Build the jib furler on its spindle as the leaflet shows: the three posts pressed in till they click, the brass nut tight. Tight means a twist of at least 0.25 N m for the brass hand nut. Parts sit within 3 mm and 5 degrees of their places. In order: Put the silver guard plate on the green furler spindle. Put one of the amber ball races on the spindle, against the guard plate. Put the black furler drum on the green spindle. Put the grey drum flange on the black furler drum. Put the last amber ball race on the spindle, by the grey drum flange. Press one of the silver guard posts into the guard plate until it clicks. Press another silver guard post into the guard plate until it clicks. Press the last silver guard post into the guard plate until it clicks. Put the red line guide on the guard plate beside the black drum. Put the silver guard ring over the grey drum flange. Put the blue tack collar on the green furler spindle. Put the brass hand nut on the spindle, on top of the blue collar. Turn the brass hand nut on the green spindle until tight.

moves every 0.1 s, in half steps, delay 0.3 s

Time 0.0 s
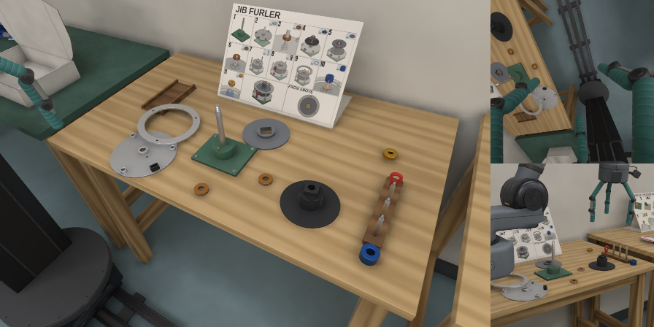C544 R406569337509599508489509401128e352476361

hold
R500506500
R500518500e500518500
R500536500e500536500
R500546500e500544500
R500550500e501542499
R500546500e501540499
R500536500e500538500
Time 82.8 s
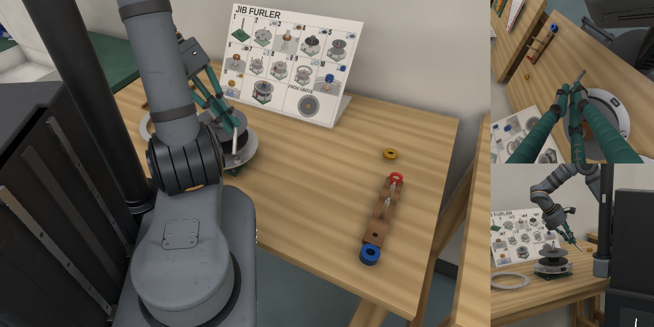C544 R476611400555578470440511421013e455522376

R419476553546530478500e443534525
R426498548549530478500e444538524
R439524541550530479500
R457554531551528482500
R471574522551526485500
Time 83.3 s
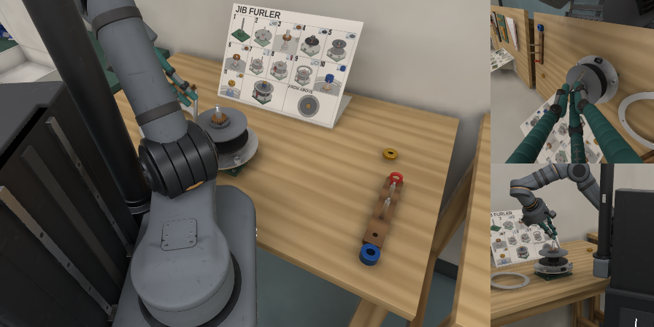C544 R453602415565574484429552453013e439528380

R486572512541520489500
R496556504527512495500
R501532501514506500500
hold
hold
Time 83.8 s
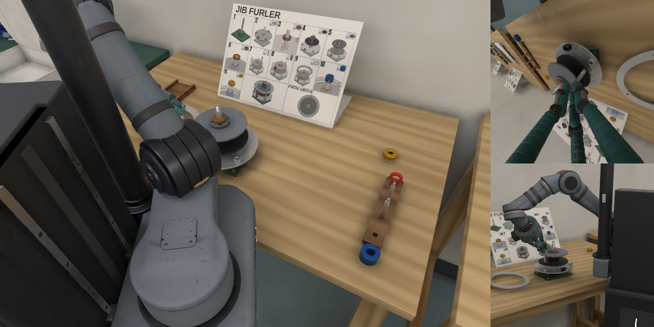C544 R444617421575567497433575497013e426539385

hold
hold
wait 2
R500516497497500500500
R501530496496500502500
R501528499
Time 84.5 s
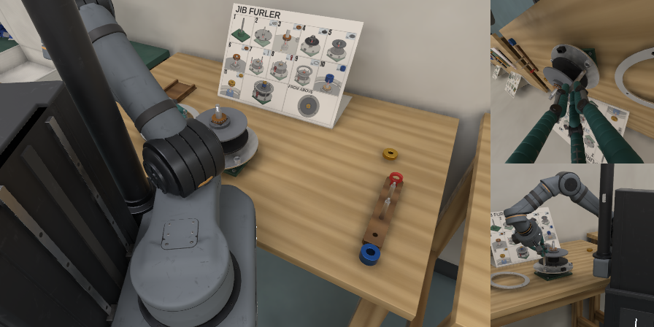C544 R444620421574567499433574501013e426540385

R501518499
R499514499
R500514500
R500514500
R500512500
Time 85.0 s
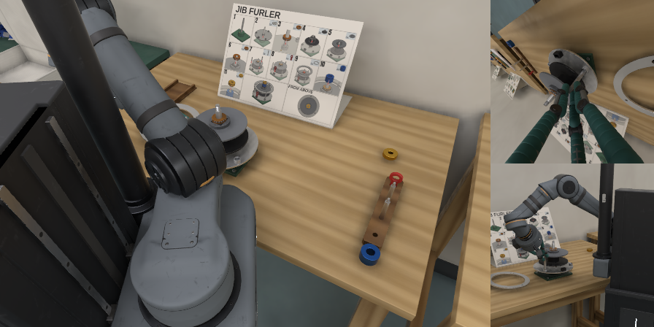C544 R445625420574567497433574499013e425543387

hold
hold
hold
R504500501
R504496501
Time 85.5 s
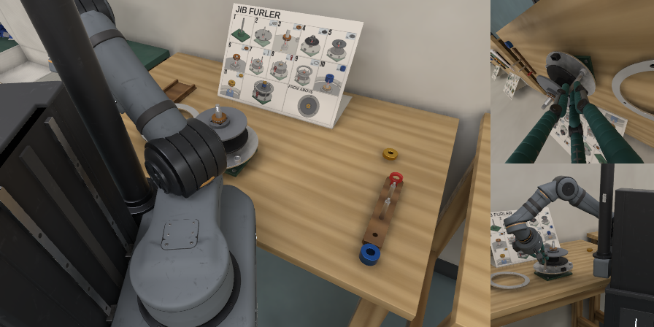C544 R444627420574567498433574499013e424545387

R503496500
hold
hold
R500504500
R500508500
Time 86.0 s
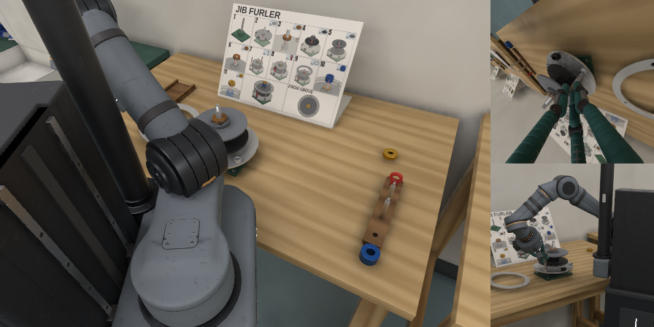C544 R445627420574568498432574499013e425544387

R500512500
R501514501
hold
hold
R506508500
hold
